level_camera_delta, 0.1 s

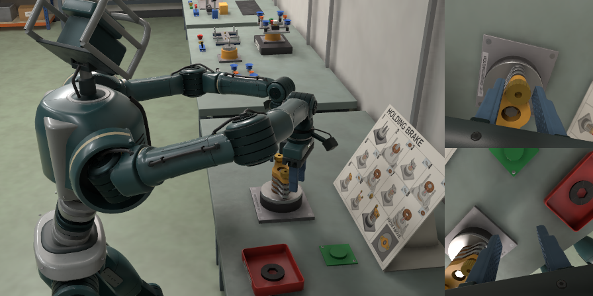R 178 701 1170, 0 100 1, -42 1 -91, 47. L 156 745 1389, 1 100 0, 100 -1 9, 37. Base. Camera 883, -1 46 89, 100 1 0

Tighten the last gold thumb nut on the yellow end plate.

R500500500 L500500500499448500500 B500500500
